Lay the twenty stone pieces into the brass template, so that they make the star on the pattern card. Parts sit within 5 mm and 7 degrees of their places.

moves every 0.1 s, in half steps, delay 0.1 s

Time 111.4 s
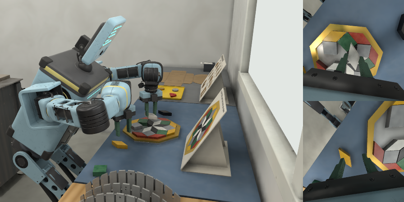C518 R469636544500600500575500567052e452584469 L499632594500600500589500547033e498588670

R491516474500508502500 L477516477
L494504494
hold
hold
R500514500 L502506498
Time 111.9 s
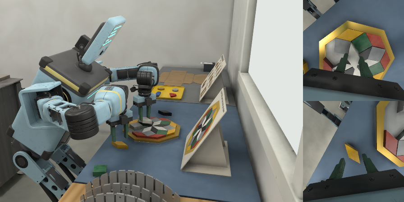C518 R467639537500600500579500561052e445586463 L493635588500600500583500556033e499588664

R498528500 L504516498
R498532500 L502524500
R500526500 L500526502
R500516500 L498520502
R500506500 L498512502
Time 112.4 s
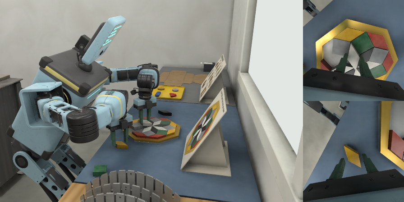C518 R467645537500600500579500561052e446589463 L494640588500600500583500556033e500591665

hold
hold
R500500500500500500473 L500500500
hold
hold
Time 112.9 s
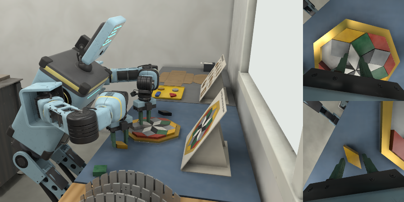C518 R467646537500600500579500561046e446590463 L493641588500600500583500556033e500592665

hold
R500500500500500500490 L500500500500500500514
R500500500500500500490 L500500500500500500508
hold
hold
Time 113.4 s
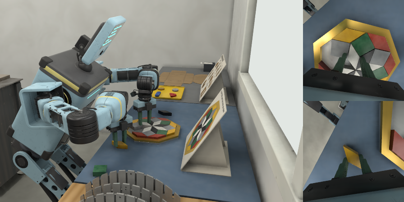C518 R467646537500600500579500561033e446590463 L493641588500600500583500556041e500592665

R500496500 L500498500
R500470500 L498480500
R500444502500502500500 L500464504500500500511
R503440516500516500500e509458514 L513470521
R506450532500530500500 L526486545500498500500
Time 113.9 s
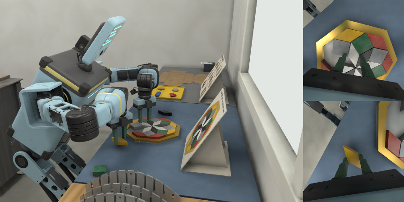C518 R467639537500600500580500561033e446587463 L493637588500600500583500556047e500590665

R511472549498534500500 L540498568500496500500
R513488561500536500500 L547502584500496500500e478504577
R514496567500538500500 L551500589500496500500e472498580
R512500567500536500500 L551498589500496500500
R512500565500536500500 L553500589500494500500
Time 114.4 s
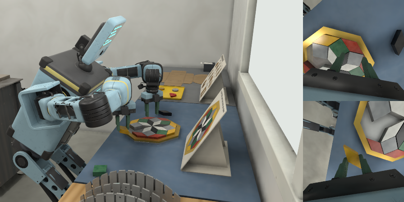C518 R469632551500600500595501532033e457579475 L504636607500600500582500558052e495590683

R514500565502536500500 L551502589
R514500567502538498500e534484564 L551500589502496500500
R514502565500538498500e529482560 L551502587502494500500
R513512553500536500500e525494555 L542512574
R510524540500534500500e518502537 L529520554500498498500
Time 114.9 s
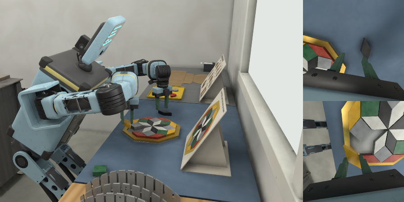C518 R473633569500600500600500497033e467575492 L518636631499600500579501562052e485592700

R505520520502522500500 L516516527500498498500
hold
hold
hold
R500506502498498500500 L500510502
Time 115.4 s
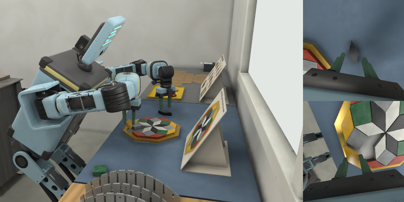C518 R474636574500600500598500481033e469576497 L522639639500600500578500563052e482594704

R502514502 L498522504500502500500
R508522500500498500500 L496528502
R512524499 L498524500
R506524500 L500516498
R498522502 L500506500500500500473
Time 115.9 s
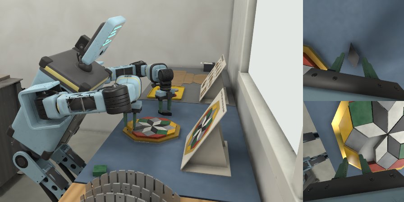C518 R476640575500600500598500482033e470578498 L522644639500600500578500562052e482596705

R496516502
R498506500
hold
hold
R500502500500500500515 L500500500500500500490
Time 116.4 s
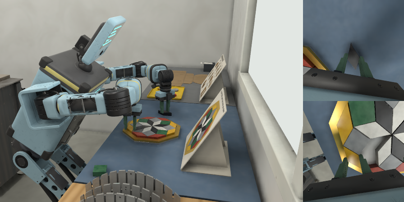C518 R476644575500600500598500482033e471580498 L522645639500600500578500562033e482596705

R500502500500500500508
hold
hold
R500484500 L500484500
R500456500 L500456500e500476500
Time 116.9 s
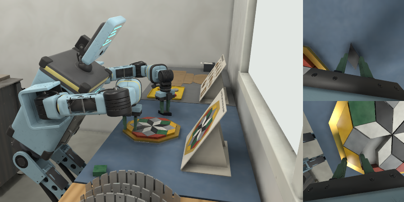C518 R476644575500600500598500482041e471581498 L522645639500600500578500562033e482596705

R497452488500500500526 L495438490500498500500
R490472464500498500500 L487444477500492500500
R485490439500494500500 L480464459500486500500
R479496415500494500500e455498418 L473484441500480500500
R475498401500492500500e441500405 L468496434500478500500
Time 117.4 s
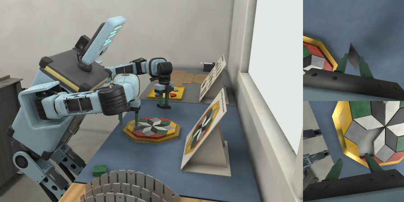C518 R474636568500600500599500484067e466577491 L519632634500600500575500567033e484590702

R474500399498492500500 L464500432500478500500
R475502401498492500500 L464502432500478502500
R475502401500492502500 L466500434500478502500
R474502399500492502500 L466498432500478500500
R474500399498492500500e402514429 L466498430500478500500e525488443
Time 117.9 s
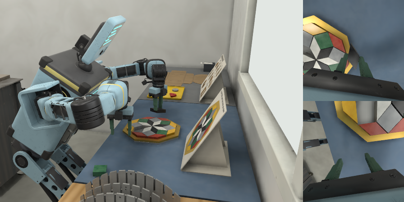C518 R467636540500600500600500491067e447580465 L510632616500600500559500581033e491589690

R477498401498492500500e396514438 L466498432500476500500e521486445
R477500401500494500500e391520446 L466500434498476500500e521490445
R474502399500494500500 L466500432498478500500
R472500399498492500500 L466500432500478500500
R472498399498492500500 L466500432500476500500
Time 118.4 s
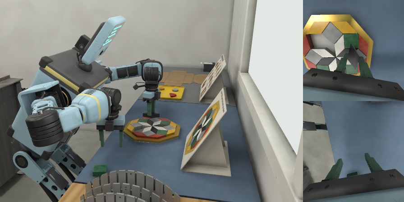C518 R460636513500600501600500498067e417586448 L501632597500600500540500592033e497586674

R474500399498492500500 L468500434500478500500
R477508411498492500500 L471506442500480500500
R482518429 L475518451498484500500
R489518453500498502500 L484520469498490500500
R497508482500498502500 L493510488500496500500e499494488
